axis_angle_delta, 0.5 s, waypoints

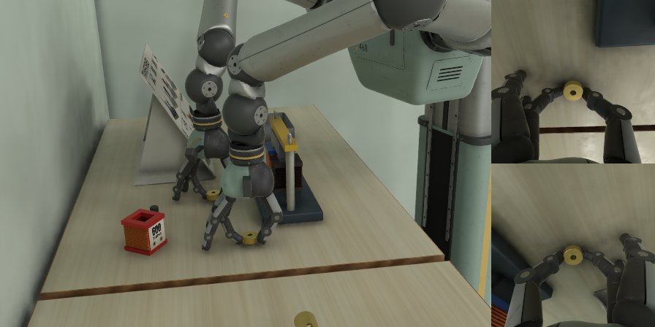R 531 -7 18, -2 0 -100, 78 -62 -2, 23, tips 0 -21 144, 23 77 145, 0 20 146, -23 77 145. L 537 216 17, 0 -1 -100, -92 38 -1, 23, tips 0 21 144, 23 -77 145, 0 -20 146, -23 -78 145. Base. Camera 881 1134 517, -33 -88 -34, -93 37 -5

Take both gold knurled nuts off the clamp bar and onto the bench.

right position: 0.0 0.0 -0.1; rotation: -0.11 0.03 -0.99 0.5; gripper: 2.5; thumb: 0.0 -0.1 0.0; index: 0.0 0.0 0.1; middle: 0.0 0.1 0.0; ring: 0.0 0.0 0.0
left position: -0.1 0.0 -0.1; rotation: -0.18 -0.07 -0.98 0.5; gripper: 2.5; thumb: 0.0 0.1 0.0; index: 0.0 0.0 0.1; middle: 0.0 -0.1 0.0; ring: 0.0 0.0 0.0
base: 0.0 0.0 0.0
